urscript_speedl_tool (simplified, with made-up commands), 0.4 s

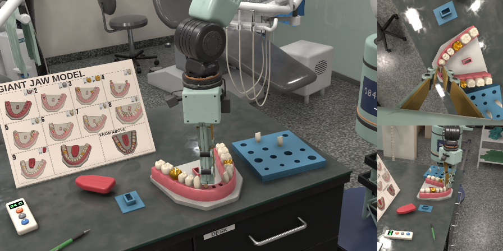R 10 598 931, 1 100 0, 12 0 99, 16. Base. Camera 689, -3 45 89, 100 6 0

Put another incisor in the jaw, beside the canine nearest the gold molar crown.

speedl(in_tool([0.000, 0.000, 0.024, 0.00, 0.00, 0.00]), a=5)
rq_move(255)
set_base([0.000, 0.000, 0.000])
